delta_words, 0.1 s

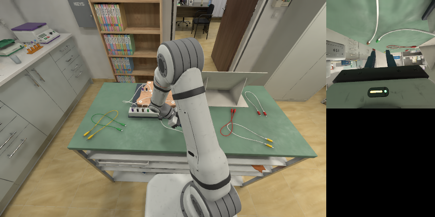R 144 612 416, 79 57 -20, 25 -1 97, 30. Base. Head 0 48. Camera 690, 0 74 67, 100 0 0

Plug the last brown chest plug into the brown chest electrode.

R right 14 down 5 near 16 cw 6 close 4 B500500500
